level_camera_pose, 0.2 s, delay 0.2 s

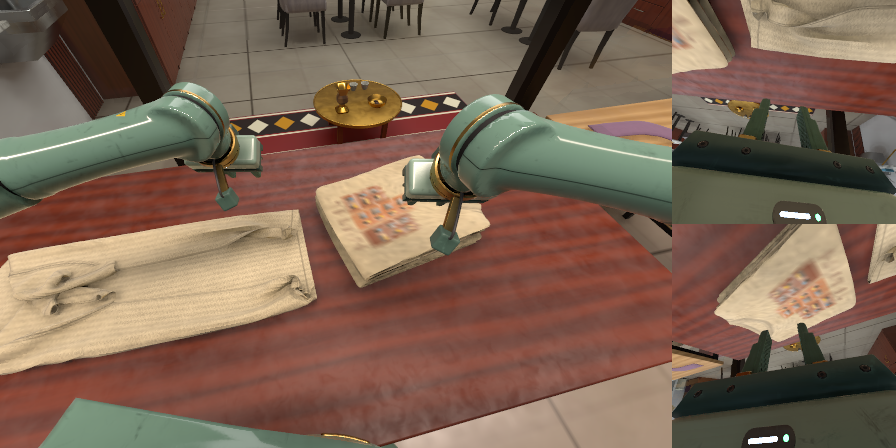R 151 344 323, 2 86 50, -100 1 4, 37. L -181 374 424, 0 84 54, -100 0 -1, 39. Base. Head 8 52. Camera 556, 0 79 62, 100 0 0
R538586331502586550400501504037 L455594356500584554400500499039 B500500500 E500500

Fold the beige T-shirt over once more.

R519593323499587549400500497037 L458602358497585552400500494039 E499500
